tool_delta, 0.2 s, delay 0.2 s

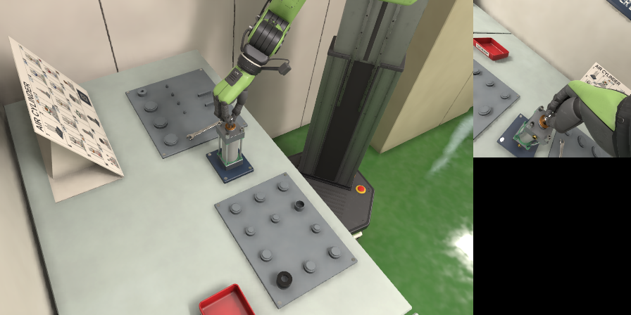R 8 698 715, 0 100 0, -82 0 -57, 0, tips 16 42 123, 24 54 124, 6 51 123, -10 40 64. Base. Camera 881, 2 77 64, 100 -3 0

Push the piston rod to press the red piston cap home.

R501500501t504527486i496487494m499489494r500500495 B500500500
